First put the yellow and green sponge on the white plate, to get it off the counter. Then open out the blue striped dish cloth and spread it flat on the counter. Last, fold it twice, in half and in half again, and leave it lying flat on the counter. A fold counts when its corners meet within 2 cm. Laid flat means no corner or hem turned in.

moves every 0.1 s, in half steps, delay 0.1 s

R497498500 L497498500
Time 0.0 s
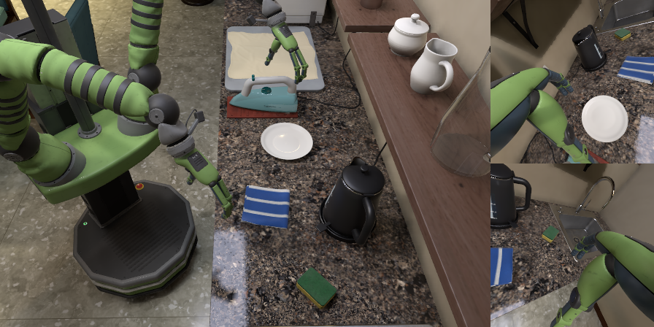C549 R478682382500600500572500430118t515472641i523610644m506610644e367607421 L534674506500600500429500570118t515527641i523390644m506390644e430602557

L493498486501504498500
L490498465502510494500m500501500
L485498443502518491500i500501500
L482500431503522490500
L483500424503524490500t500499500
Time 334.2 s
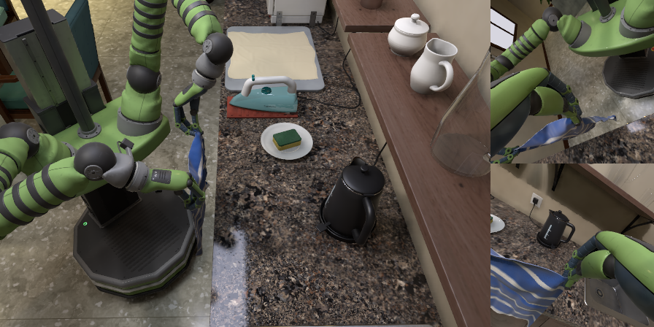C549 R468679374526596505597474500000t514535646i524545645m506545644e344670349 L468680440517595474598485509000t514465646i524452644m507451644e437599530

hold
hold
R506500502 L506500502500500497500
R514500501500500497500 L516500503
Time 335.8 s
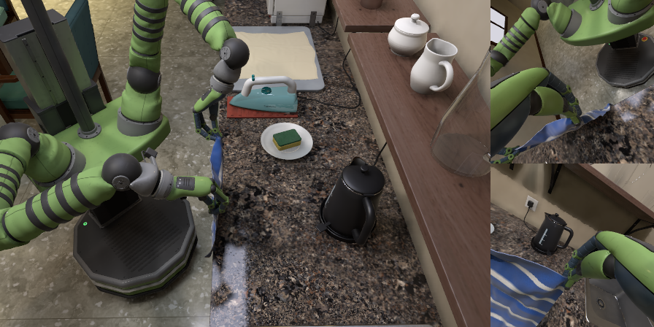C549 R483684374533594505594467501000t514535646i524545645m506545644e354674350 L483684440524594474597478508000t514465646i524452644m507451644e438600523

R540514502499500492500 L543516504498500493500
R543516502499500492500 L542516503499500492500
R542518503499500492500 L543516502499500492500
R540518502499500492500 L543516502501500493500
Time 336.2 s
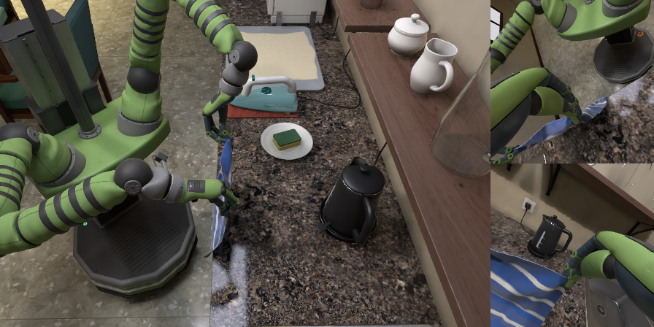C549 R490686374537593505593463501000t514535646i524545645m506545644e358677351 L490687440527593474596474509000t514465646i524452644m507451644e440601520

R540518502500500490500 L543518502501500493500
R541520500500500490500 L543518502501500493500
R541522500500500490500 L543520502499500492500
R543522502500500490500 L543522502499500492500e505508460
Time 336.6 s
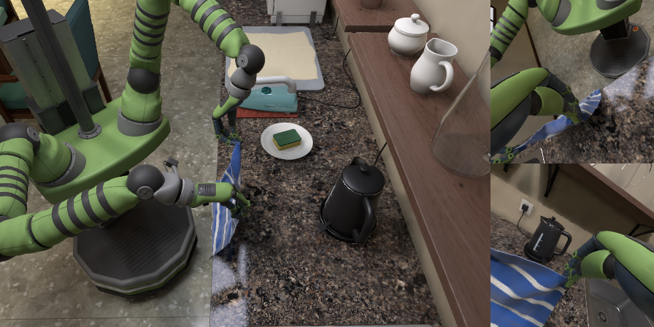C549 R497689374541591505591459501000t514535646i524545645m506545644e362680352 L498690440531592474595471508000t514465646i524452644m507451644e441602515

R543520502499500492500 L543522502499500492500e498508452
R544520503499500492500 L542522503e495510444
R543522502499500492500 L541522500501500493500e496512442
R542524503500500490500 L541522500501500493500e497512441
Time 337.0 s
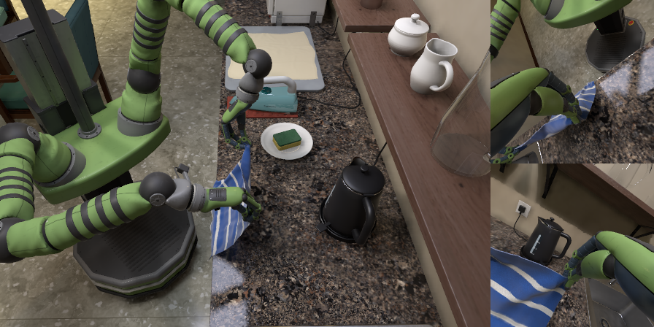C549 R504693374545589505589455501000t514535646i524545645m506545644e367683353 L505693440534590474594467508000t514465646i524452644m507451644e441603509

R542524503500500490500e530534511 L540524502499500492500e497514441
R542524503500500490500e531534513 L540524502499500492500e497516441
R541524500500502490500e531532513 L540522502499500492500e499518442
R541524500499502492500e530528514 L540520499e506520448
